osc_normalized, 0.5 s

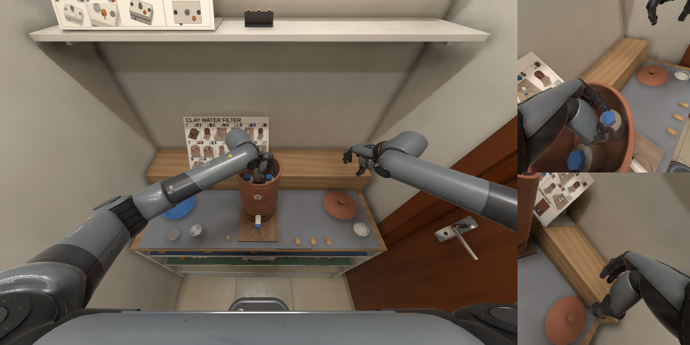R 586 -375 366, 5 -10 -99, 96 27 2, 52, tips 17 12 124, 27 81 125, 6 81 124, -13 41 66. L 570 -38 331, -27 -18 -95, -87 47 16, 18, tips 15 -20 123, 25 -64 126, 6 -44 65, -13 -41 57. Base. Head 0 50. Camera 127 0 875, 64 0 -77, 0 -100 0

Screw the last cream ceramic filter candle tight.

[0.000, 0.000, 0.000, 0.000, 0.000, 0.000, -0.09, 0.000, 0.000, 0.000, 0.000, 0.000, 0.000, 0.000, 0.000, 0.000, 0.000, 0.000, 0.000, -0.002, 0.006, -0.004, 0.000, 0.001, 0.090, 0.65, 0.008, -0.036, 0.003, 0.002, 0.004, -0.002, 0.000, 0.001, 0.041, 0.002, 0.005, 0.039, 0.000, 0.000, 0.000, 0.000, 0.000]
